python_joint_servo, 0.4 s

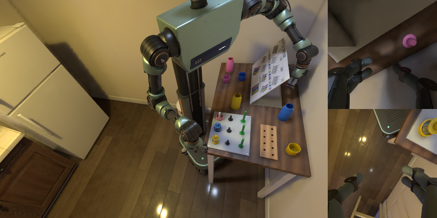R joints -14 11 122 11 -107 -64, 331 -271 157, 0 0 -100, 34 94 0, 72, tips 0 -45 146, 12 44 146, -12 44 146. L joints -34 63 96 57 -56 -74, 290 534 92, 5 4 -100, -13 99 4, 37, tips 0 28 146, 12 -27 147, -12 -27 147. Torso joints 939. Base. Camera 642 -415 994, -62 14 -77, 47 85 -23
right.servo_j([-0.250, 0.194, 2.130, 0.196, -1.870, -1.117])
right.gripper.move(0.072)
right.move_thumb(0.000, -0.045, 0.146)
right.move_index(0.012, 0.044, 0.146)
right.move_middle(-0.012, 0.044, 0.146)
left.servo_j([-0.597, 1.108, 1.672, 0.989, -0.973, -1.299])
left.gripper.move(0.037)
left.move_thumb(0.000, 0.028, 0.146)
left.move_index(0.012, -0.027, 0.147)
left.move_middle(-0.012, -0.027, 0.147)
torso.move(0.939)
base.move(0.000, 0.000, 0.000)

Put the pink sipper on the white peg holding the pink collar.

right.gripper.move(0.073)
right.move_index(0.012, 0.045, 0.146)
right.move_middle(-0.012, 0.045, 0.146)
left.servo_j([-0.623, 1.129, 1.655, 1.015, -0.936, -1.313])
left.gripper.move(0.038)
left.move_index(0.012, -0.026, 0.147)
